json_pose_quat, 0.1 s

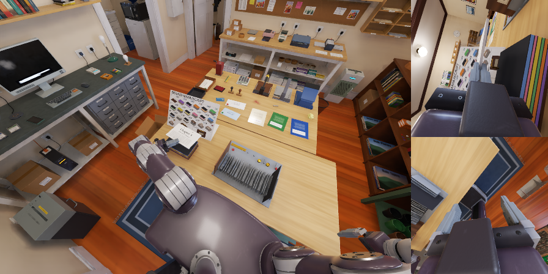R 255 -417 307, 1 -1 -100, -56 -83 0, 94. L 346 496 138, 84 -54 2, -2 -6 -100, 5. Base. Head 33 54. Camera 2 42 918, 50 32 -81, 54 -84 0
{"right": {"position": [0.255, -0.417, 0.307], "rotation": [0.002, 0.956, -0.292, 0.005], "gripper": 0.094}, "left": {"position": [0.346, 0.496, 0.138], "rotation": [0.323, -0.353, 0.606, -0.636], "gripper": 0.005}, "base": [0.000, 0.000, 0.000], "head": [0.573, 0.937]}

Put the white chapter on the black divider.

{"left": {"position": [0.329, 0.512, 0.127], "rotation": [0.351, -0.363, 0.602, -0.619], "gripper": 0.000}}
